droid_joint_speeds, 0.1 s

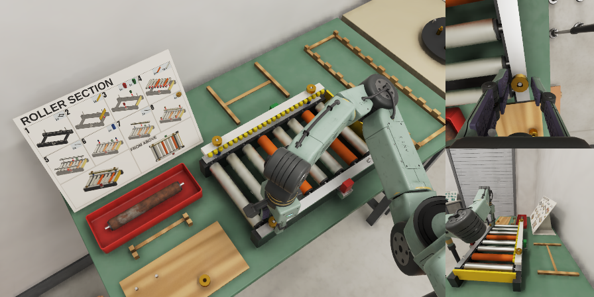R joints 29 97 -65 133 113 -103 -153, 475 197 943, 0 0 -100, -99 15 0, 36. Torso joints 618. Base. Camera 236 486 1815, 46 -29 -84, -55 -84 -2

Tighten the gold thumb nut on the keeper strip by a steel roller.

[-0.01, -0.03, 0.02, 0.00, -0.01, -0.03, -0.16, 0.70, 0.002, 0.000, 0.000, 0.00]
